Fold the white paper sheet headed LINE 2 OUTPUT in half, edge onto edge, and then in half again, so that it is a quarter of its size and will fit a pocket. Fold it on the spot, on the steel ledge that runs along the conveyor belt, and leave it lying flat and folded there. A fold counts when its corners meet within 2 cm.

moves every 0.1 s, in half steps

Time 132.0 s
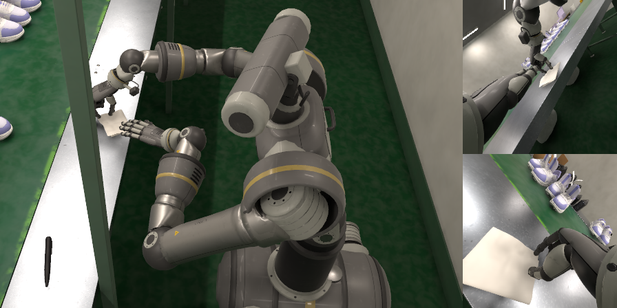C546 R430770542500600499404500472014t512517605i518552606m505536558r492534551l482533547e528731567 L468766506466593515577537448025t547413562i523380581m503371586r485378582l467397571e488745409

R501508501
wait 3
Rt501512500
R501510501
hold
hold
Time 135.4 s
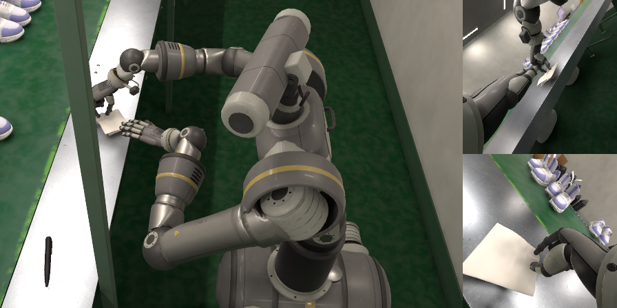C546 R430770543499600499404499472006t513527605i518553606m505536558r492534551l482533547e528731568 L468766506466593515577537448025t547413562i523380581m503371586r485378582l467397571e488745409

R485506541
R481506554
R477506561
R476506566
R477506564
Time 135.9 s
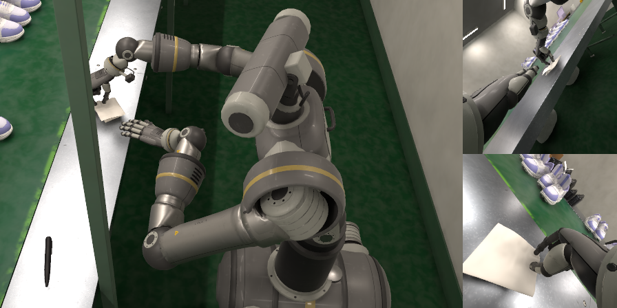C546 R425770558500600499404499472006t513526605i518553606m505536558r492534551l482533547e524729567 L468765506466593515577537448025t547413562i523380581m503371586r485378582l467397571e488745409

R480506556
R484506546
R488506533
R493506521
R496506510
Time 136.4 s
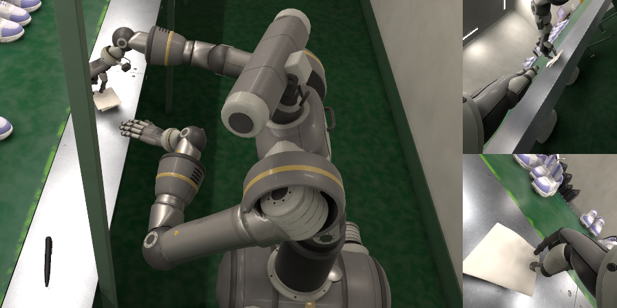C546 R421770569500600499404499472006t513526605i518553606m505536558r492534551l482533547e519728565 L468765506466593515577537448025t547413562i523380581m503371586r485378582l467397571e488745409

hold
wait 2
R500504500
R501500501
R500494500
R500488500
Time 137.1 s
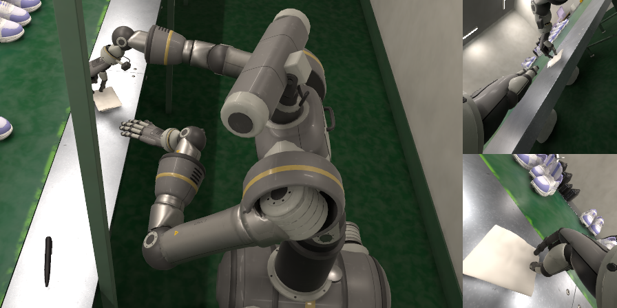C546 R421769569500600499404500472005t513527605i518552606m505536558r492534551l482533547e519727565 L467766506466593515577537448025t547413562i523380581m503371586r485378582l467397571e488745409

R500480500
R500474500
R500462500
R500452500
R500446500
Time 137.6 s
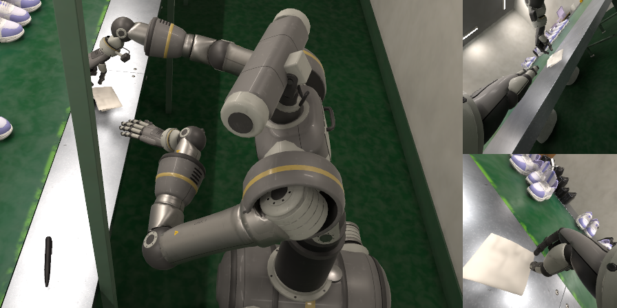C546 R421760569500600499404500472005t513527605i518552606m505536558r492534551l482533547e519724567 L467765506466593515577537448025t547413562i523380581m503371586r485378582l467397571e488745409

R500450500
R500468500
hold
hold
hold
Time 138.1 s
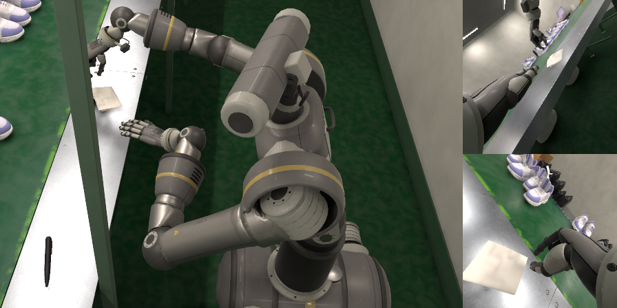C546 R421753569500600499404500472005t513527605i518552606m505536558r492534551l482533547e519722568 L467766506466593515577537448025t547413562i523380581m503371586r485378582l467397571e488745409

R496524496
R491548495
R496556496
R499550499
R500538500
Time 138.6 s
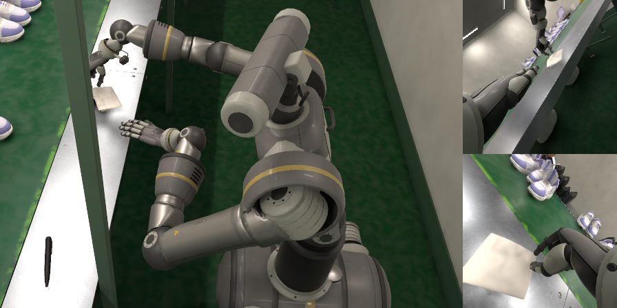C546 R420765568500600499404500472005t513527605i518552606m505536558r492534551l482533547e518726566 L468766506466593515577537448025t547413562i523380581m503371586r485378582l467397571e488745409

R500528500
R501524499
R500520500
R500516500
R500514500
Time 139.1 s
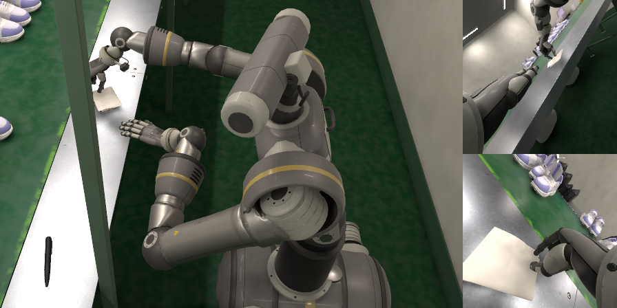C546 R420770568500600499404499472005t513527605i518552606m505536558r492534551l482533547e518728564 L467766506466593515577537448025t547413562i523380581m503371586r485378582l467397571e488745409

R500510500
hold
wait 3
R500506500
R500500500
R500494500
